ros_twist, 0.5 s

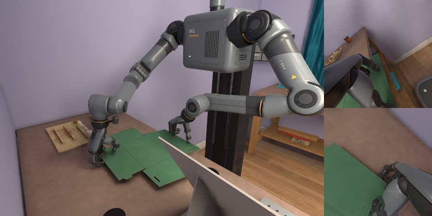R 579 -62 17, -49 -2 -87, 87 1 -49, 24, tips 17 19 108, 26 74 109, 6 44 74, -13 40 67. L 249 -16 14, 0 -2 -100, -14 99 -2, 60, tips 18 8 122, 28 -95 126, 6 -44 75, -13 -41 67. Base. Camera 780 574 445, -56 -76 -34, -80 60 -2

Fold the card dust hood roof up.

right_twist: {linear: {x: 0.000, y: -0.002, z: 0.005}, angular: {x: -0.25, y: -0.04, z: 0.14}}
right_gripper: {position: 0.022}
right_thumb: {thumb_x: 0.000, thumb_y: 0.000, thumb_z: 0.000}
right_index: {index_x: 0.000, index_y: 0.000, index_z: 0.000}
right_middle: {middle_x: 0.000, middle_y: 0.000, middle_z: 0.000}
right_ring: {ring_x: 0.000, ring_y: 0.000, ring_z: 0.000}
left_twist: {linear: {x: 0.004, y: 0.000, z: 0.025}, angular: {x: 0.00, y: 0.00, z: 0.00}}
left_gripper: {position: 0.057}
left_thumb: {thumb_x: 0.000, thumb_y: 0.000, thumb_z: 0.000}
left_index: {index_x: 0.000, index_y: 0.000, index_z: 0.000}
left_middle: {middle_x: 0.000, middle_y: 0.000, middle_z: 0.000}
left_ring: {ring_x: 0.000, ring_y: 0.000, ring_z: 0.000}
cmd_vel: {linear: {x: 0.000, y: 0.000}, angular: {z: 0.000}}
